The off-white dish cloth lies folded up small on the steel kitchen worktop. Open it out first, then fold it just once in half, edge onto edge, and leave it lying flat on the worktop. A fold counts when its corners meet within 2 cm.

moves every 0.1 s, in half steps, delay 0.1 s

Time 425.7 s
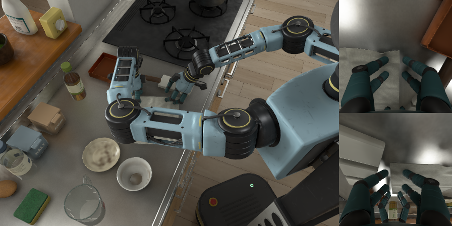C556 R503717416450587500500500400028t519478631i519522631m481522631r481478631e603646422 L466719418500600500504500600027t519522631i519478631m481478631r481522631e474647343

hold
R502502498 L504502500
hold
hold
R502498498 L502498498
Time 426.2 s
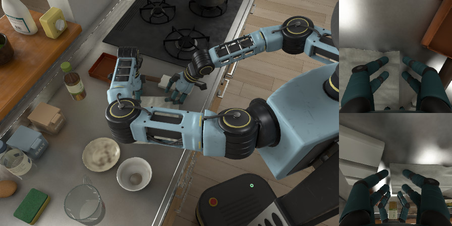C556 R503717416450587500500500400027t519478631i519522631m481522631r481478631e603646422 L466719418500600500504500600027t519522631i519478631m481478631r481522631e474647343

hold
Li500499500
hold
Rt500499500
hold
R504498500
hold
Rt500501500 Li500500501
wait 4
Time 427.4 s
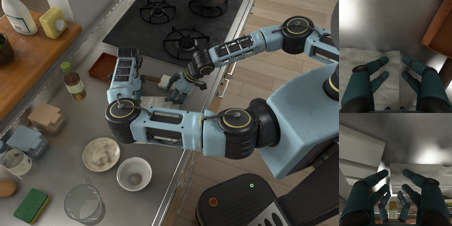C556 R502717416450587500500500400027t519478631i519522631m481522631r481478631e603646422 L466719418500600500504500600027t519522631i519478631m481478631r481522631e474647343

R502500498 Li500499500
hold
hold
R502502498
hold
hold
R502498498
Li500500499
hold
Rt500499500
hold
Ri500501501
R504498500 Li500500501
Rt500501500
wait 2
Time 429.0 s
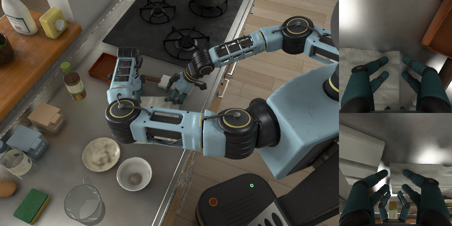C556 R502717416450587500500500400028t519478631i519522631m481522631r481478631e603646422 L466719418500600500504500600027t519522631i519478631m481478631r481522631e474647343

Ri500500499
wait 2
Rt500505501i500497501
Ri500497501
Rt500505501i500497501
Rt500505501i500496501
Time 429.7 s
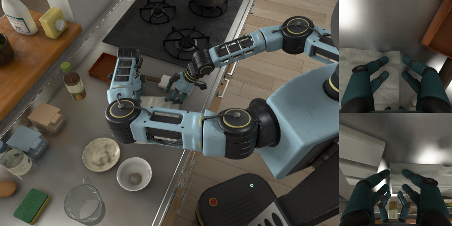C556 R503717416450587501500501400021t518483632i519520632m481522631r481478631e603646422 L466719418500600500504500600027t519522631i519478631m481478631r481522631e474647343

Rt500505501i500496500
Rt501506500i500495500 Li500500499
Rt501506499i500494499
Ri500494499
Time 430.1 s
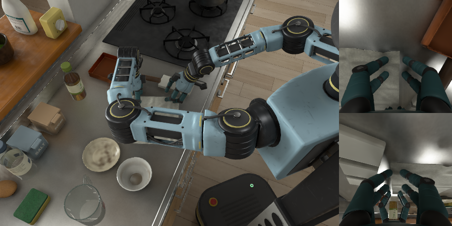C556 R503717416450587501500501400010t519488633i519515632m481522631r481478631e603646422 L466719418500600500504500600027t519522631i519478631m481478631r481522631e474647343

Ri500494499
Rt500501500i500494499 Li500500501
Ri500495499
hold
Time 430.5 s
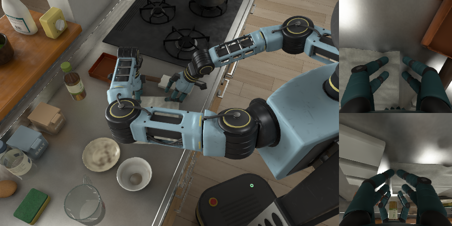C556 R503717416450587501500501400001t519490632i519508631m481522631r481478631e603646422 L466719418500600500504500600027t519522631i519478631m481478631r481522631e474647343

hold
Rt500501500 Lt500495501i500503501m500503501r500497501
hold
Lt500494501i500503501m500503501r500497501
Rt501502500 Lt500493500i500503501m500503501r500497501
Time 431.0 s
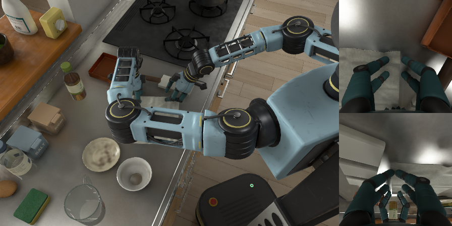C556 R503717416450587501500501400000t519491632i519507630m481522631r481478631e603646422 L466719418500600500504500600021t519518632i519480632m481480632r481520632e474647343

Lt500492499i500504501m500503501r500496501
Lt500493499i500504500m500504500r500496500
Rt500502500 Li500505500m500505500r500495500
Li500505499m500505499r500494499
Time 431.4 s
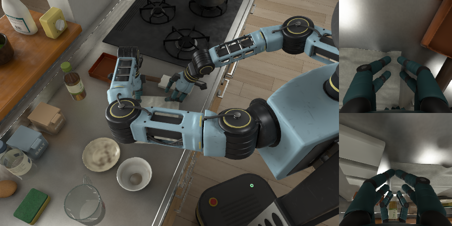C556 R503717416450587501500501400000t519492632i519507630m481522631r481478631e603646422 L466719418500600500504500600008t519509631i519484632m481483632r481516633e474647343

Li500505499m500505499r500494499
Li500505499m500505499r500494499
Lm500505499r500496499
hold
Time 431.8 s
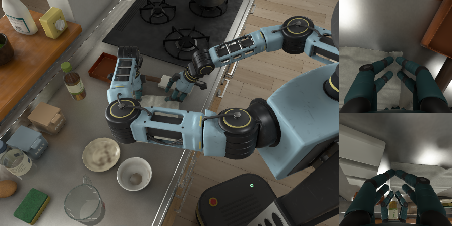C556 R503717416450587501500501400000t519493633i519507630m481522631r481478631e603646422 L466719418500600500504500600002t519508631i519490631m481488632r481510632e474647343

hold
hold
Lm500501500
Rt500491498i500510501m500495500r500506500
R502498498t500482498i500516501m500501500r500499500
